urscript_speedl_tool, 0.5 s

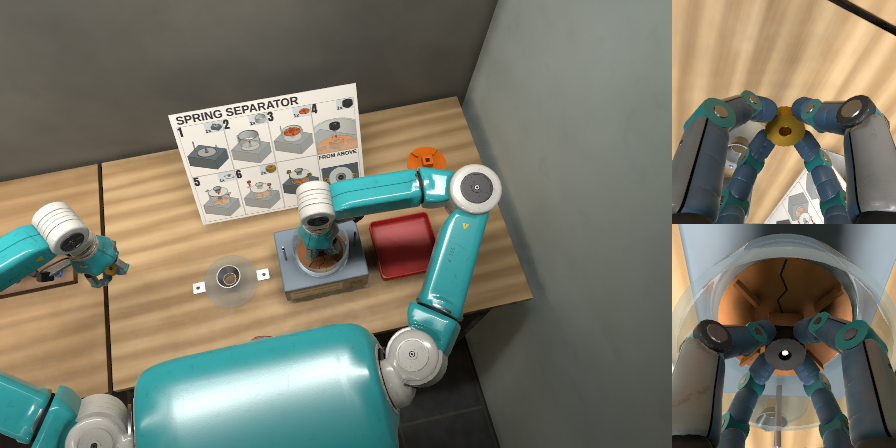R -45 1117 439, 0 100 0, -47 0 -88, 21, tips 0 -17 123, 18 0 123, 0 18 123, -17 0 123. L -471 1046 359, 0 100 0, -99 0 17, 20, tips 0 16 122, 16 0 122, 0 -17 122, -18 0 122. Base. Camera 1246, -1 92 40, 100 1 0

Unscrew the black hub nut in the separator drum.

speedl(in_tool([0.001, 0.000, -0.001, -0.01, -0.01, -1.91]), a=5) # right
rq_move(244) # right
set_thumb([0.000, 0.000, -0.002]) # right
set_index([0.000, 0.002, 0.000]) # right
set_middle([0.000, 0.000, 0.000]) # right
set_ring([0.002, 0.002, -0.002]) # right
speedl(in_tool([0.000, 0.000, 0.000, 0.00, 0.00, 0.00]), a=5) # left
rq_move(244) # left
set_thumb([0.000, 0.000, 0.000]) # left
set_index([0.000, 0.000, 0.000]) # left
set_middle([0.000, 0.000, 0.000]) # left
set_ring([0.000, 0.000, 0.000]) # left
set_base([0.000, 0.000, 0.000])
